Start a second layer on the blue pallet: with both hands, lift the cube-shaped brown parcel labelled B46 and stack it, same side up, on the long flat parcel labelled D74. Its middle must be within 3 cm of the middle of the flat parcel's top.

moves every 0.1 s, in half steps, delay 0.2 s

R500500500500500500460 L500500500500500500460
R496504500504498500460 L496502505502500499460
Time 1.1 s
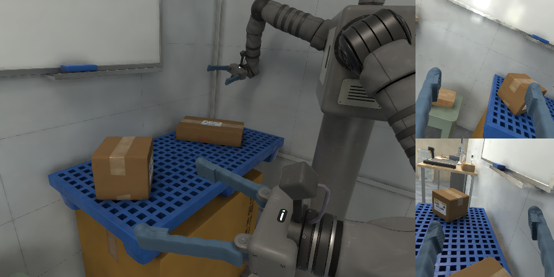C521 R512540561425507434436465569124e557467557 L490552323413507548546478586124e617563335

R489510501513496500460 L489506508503500496460
R479520502524494499500 L477512517505500493500
R470530503535490497500 L467518524505502488500
R463538504542488498500 L460522530508502485460
R462542504545484499500 L457524534508502485460
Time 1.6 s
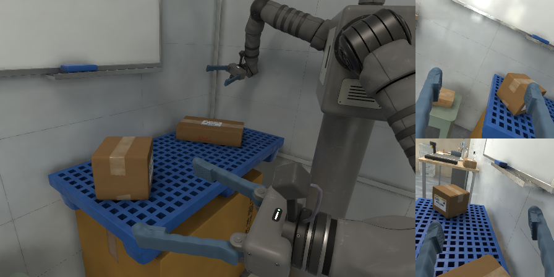C521 R511541562426511433435461565124e556467555 L489552324413508549546476586113e616563335

R465542507545484499460 L455524535509500484460
R468542508545482499460 L453526536509500484460
R471542509546480501460 L452526537509500484467
R472540511546478501460 L450528538509500484500
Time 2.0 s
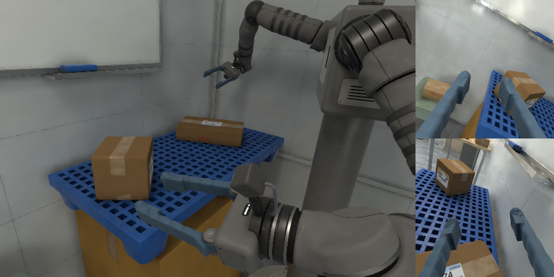C521 R505547562432528432430448548073e549472546 L482556330414513550544468584033e612563332

R475542513546478501467e479528464 L448528539509500482500
R479540516543476500500 L448530539509500482500
R482542517543476500500 L447530542509500482500
R484542517542474503500 L446532542509498482500
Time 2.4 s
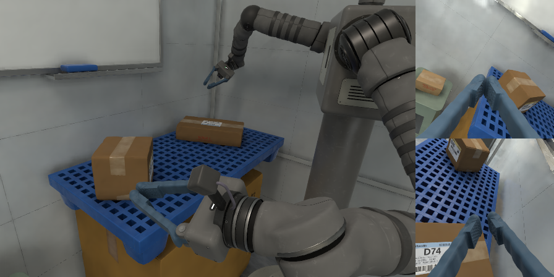C521 R500554564441545433425439525000e544478539 L474561336416518551541459582000e606562330

R487542518540472504500 L442532544510498481500
R489542522539470504500 L441534547509498479500
R492542523539468504500 L439534548509498479500e441496491
R493544524537466505500 L436538550509498479500
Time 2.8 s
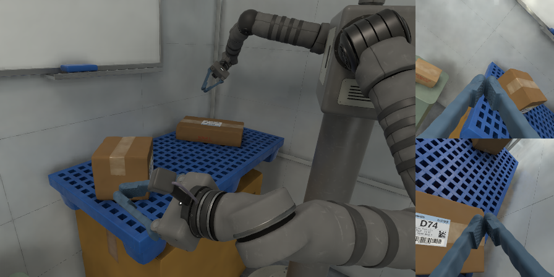C521 R498561567450560438424435498000e542482535 L465566343418524552536451579000e599561327

R498544526535464506500 L435540553510496476500
R500544530533464507500 L432542554512496476500
R505544531530462509500 L428544556511496474500
R508546532528462510500 L426546557511496474500
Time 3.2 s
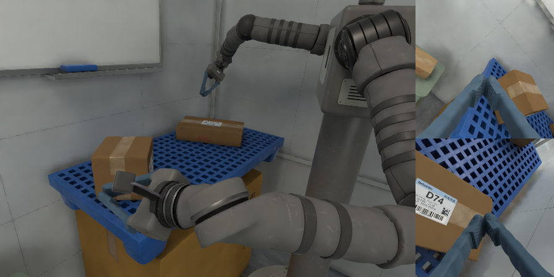C521 R496568571460572443429436470000e541487534 L454572351421531553529442576000e588561326

R512546535526460511500 L425548560511494474500
R515546537525460514500 L426550562510494472500e410498518
R518542538522458516500 L425552563512492471500
R521542539520458517500 L425552563512492471500
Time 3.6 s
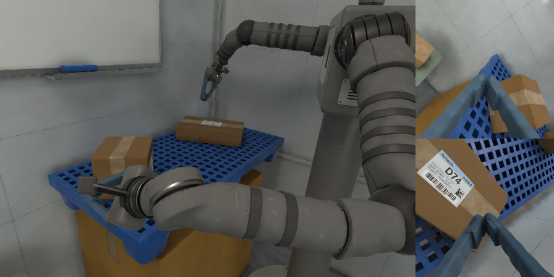C521 R497576576468579447442440445000e542492537 L442579361425538554518434573000e575559326

R521540539518458517500e517518541 L429554563512492471500
R522540538517458520500 L431554562509492470500
R524538537517458520500 L434552560509490470500
R526536536517458520500 L438552558509490470500
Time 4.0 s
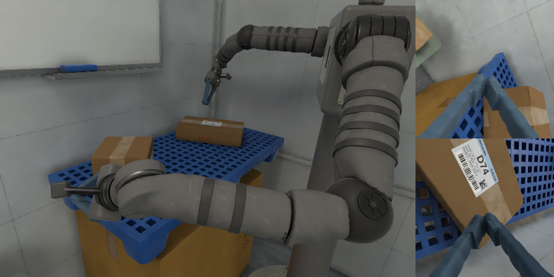C521 R500583582474582449463443427000e544496543 L430588371430546554504427568000e559559331

R525532534517458520500 L445552554510490472500
R525530534519460519500 L448550550508490473500
R524528533521460518500 L453548548508490473500
R523526531521460518500 L457548543507488474500
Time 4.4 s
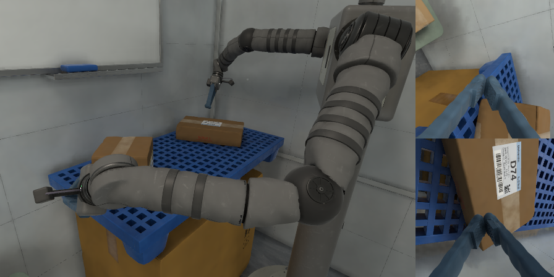C521 R505589588476584451489448415000e546499549 L420597381435554554488424563000e545559340

R521524527522458516500 L463546542507488474500
R519522526524458515500 L466544538505490475500
R514520522525458514500 L471542536506490477500
R513518520527460513500 L477542533506490477500
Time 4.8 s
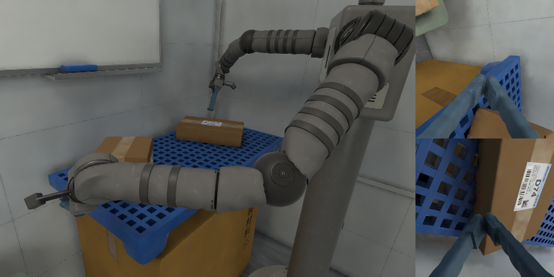C521 R508593593478587456514458410000e548500551 L412605388441561553473424559000e534557350

R512516518526460511500 L480542531504488478500
R509514518527460508500e491488482 L483540527504488478500
R507514517528460506500 L488540524504488478500
R503512514528460506500 L492538523503490480500
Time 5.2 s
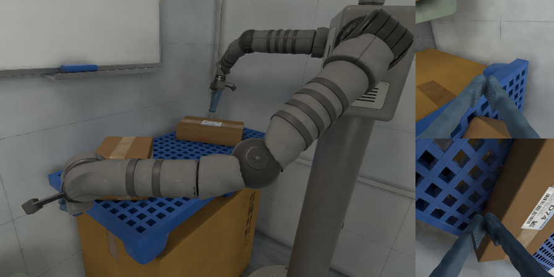C521 R511596597481591464538473411000e547500549 L408612394447567552460426554000e525554359

R502512512530460505500 L495538521503490480500
R500510513529460503500 L499536519503490480500
R498508508526464502500 L501532515501490481500
R497506506522470499500 L504526512501492484500
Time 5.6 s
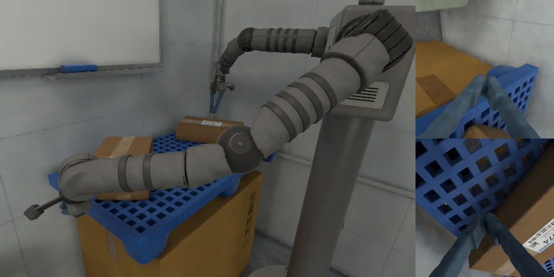C521 R512599599484596475558488420000e545498545 L406619398452572551448430549000e518551367

R497504504516478501500 L504518507501494488500
R499500503509488500500
hold
hold
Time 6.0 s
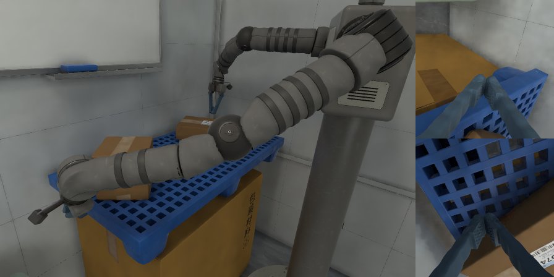C521 R511600601488598485572499431000e542497540 L407623400457575549439435546000e514547372

R500500500
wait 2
Re495524487
Re493550474
R500502500e491570466
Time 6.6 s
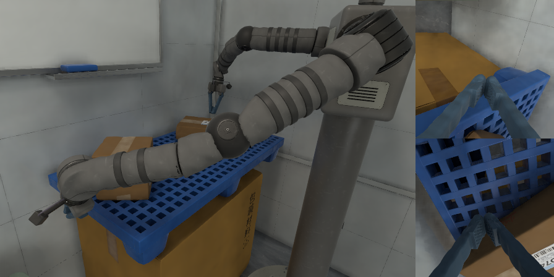C521 R511600601488598486574500432000e542497539 L407624400457576549438436545000e513547373

Re496580466
Re500584470
Re507586474
Re512586480
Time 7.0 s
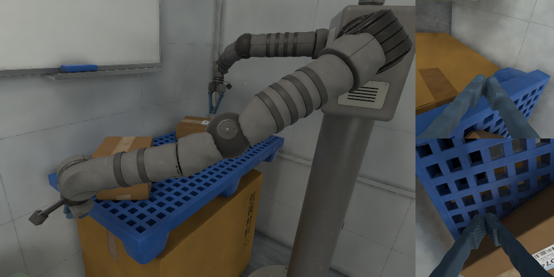C521 R511600601488598486574499432000e541506535 L407624400457576549438436545000e513547373

R499500498e518586486
Re523586492
Re529586498
Re534586505
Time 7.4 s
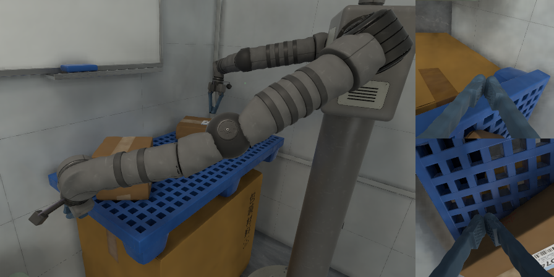C521 R511600601488598486574499432000e542520531 L407624400457576549438436545000e513547373

Re540584511
Re543580518
Re549576524
Re553574531
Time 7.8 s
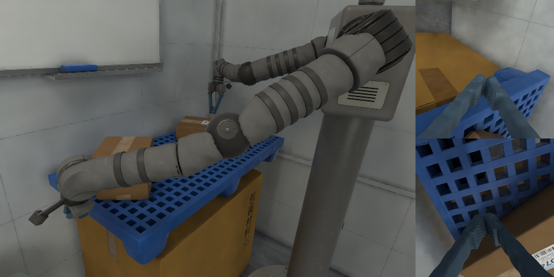C521 R511599601488598487574499432000e547534531 L407624400457576549438436545000e513547373

Re558568537
Re561562542
Re564556548
Re567548553
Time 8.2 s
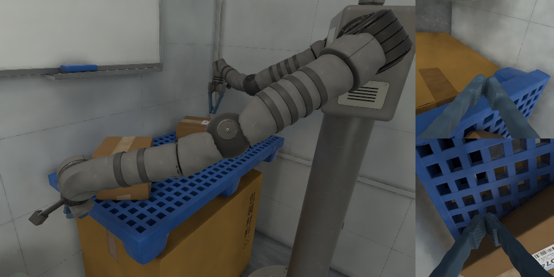C521 R511600601489598487574499432000e556547535 L407624400457576549438436545000e513547373

Re566538556
Re550526544
hold
hold
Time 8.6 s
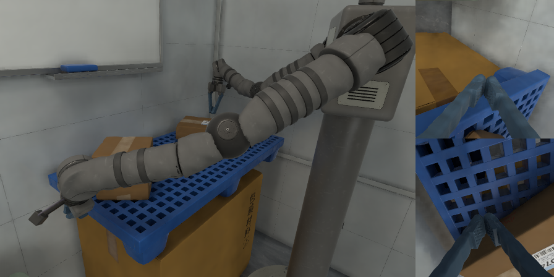C521 R511600601489598487574499433000e566555543 L407624400457576549438436545000e513547373

hold
hold
hold
R516508492502490504500 L501502502
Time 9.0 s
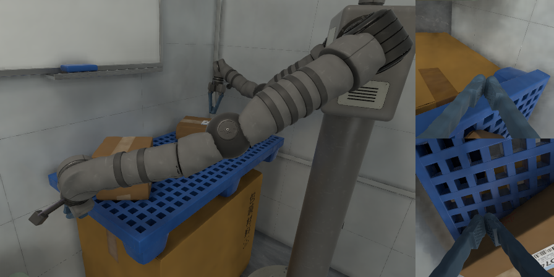C521 R511600601488598486574499432000e570557547 L407624400457576549438436545000e513547373

R535516484505480509500 L502504504
R553524472507470512500 L503506505
R560528468507462517500e579574478 L504508507
R562528467508458516500 L505508509
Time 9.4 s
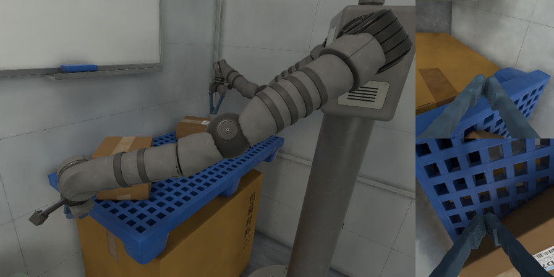C521 R513601600487598487577501436000e572560545 L407624400457576549438436545000e514547373

R562528467508456516500 L506508508
R556524468509458518500 L506506508
R551524468509458518500 L506506508
R545522469510460515500 L507506510
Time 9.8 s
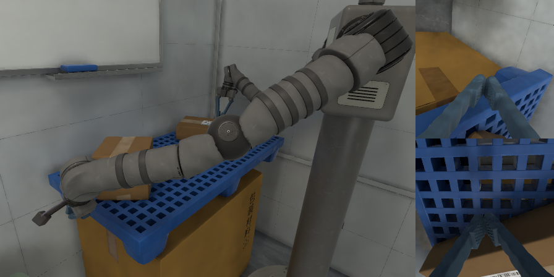C521 R523605595481597488588512454000e585571541 L408625402457576549438436545000e514548373

R541520467509466513500 L508506511
R532516463506476508500 L509504513
R525514457 L509502518
R515508460 L510502519
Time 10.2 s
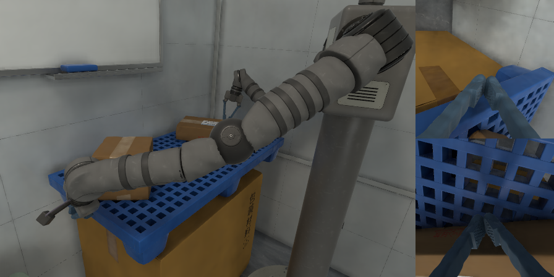C521 R531609589474596489594523476000e595579536 L409626403457576549438436546000e516550372

R510506463 L511502521
R505502468 L509498522
R504502469 L510500524
R502500470 L512500532
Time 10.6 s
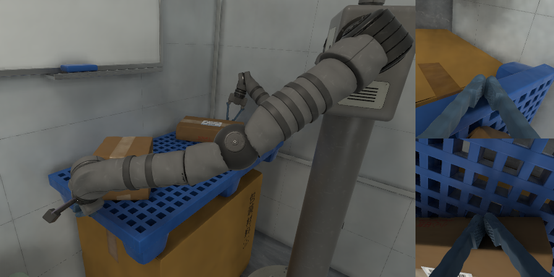C521 R535610583473596489595525482000e600582531 L410627406457576549438436546000e518553371

R503500471 L515500537
R503500471 L519500544504502498500e514520509
R503502471 L518500547
R500502470 L516500543
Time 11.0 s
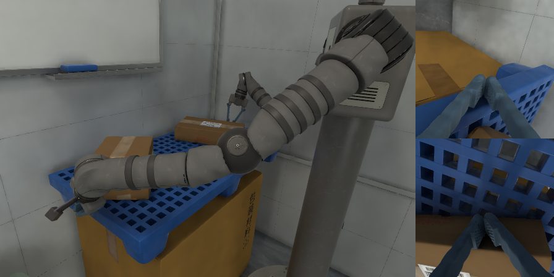C521 R535610578473596489595525482000e602583528 L411626407456576547438436546000e520554370

R500502470 L515500542
R498500471 L517500541
R498500471 L519502544
R499500476 L517502541
